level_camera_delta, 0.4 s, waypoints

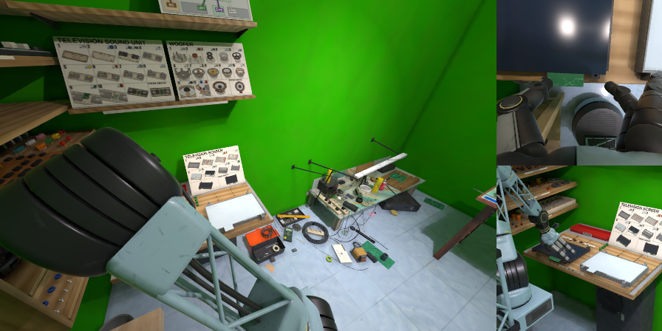R -327 745 483, -13 93 34, 92 -2 39, 97, tips 0 -61 175, 30 123 159, 0 59 178, -30 125 157. Base. Camera 838, 0 54 84, 100 0 0

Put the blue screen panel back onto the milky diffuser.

R473524488519500509501t500500500i500503497m500500500r500500500 B500500500
